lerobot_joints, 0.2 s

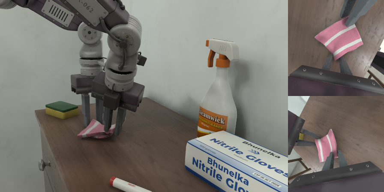R joints 9 53 78 31 53 -73, 533 -151 890, 7 41 -91, 71 -66 -24, 18. L joints -24 63 57 1 59 -61, 522 -22 863, 0 -1 -100, -100 -10 0, 28. Torso joints 656. Camera 295 -736 1149, 47 84 -26, 88 -48 3
{"right_j1.pos": 8.6, "right_j2.pos": 52.9, "right_j3.pos": 78.1, "right_j4.pos": 31.1, "right_j5.pos": 52.9, "right_j6.pos": -73.2, "right_grip.pos": 16, "left_j1.pos": -24.1, "left_j2.pos": 63.0, "left_j3.pos": 57.2, "left_j4.pos": 0.6, "left_j5.pos": 59.2, "left_j6.pos": -60.6, "left_grip.pos": 25, "t1.pos": 656.3}

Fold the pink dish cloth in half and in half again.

{"right_j1.pos": 8.8, "right_j2.pos": 53.7, "right_j3.pos": 75.6, "right_j4.pos": 30.1, "right_j5.pos": 54.3, "right_j6.pos": -72.1, "right_grip.pos": 25, "left_j1.pos": -24.0, "left_j2.pos": 63.5, "left_j3.pos": 57.0, "left_j4.pos": 0.3, "left_j5.pos": 59.4, "left_j6.pos": -60.5, "left_grip.pos": 25, "t1.pos": 656.1}
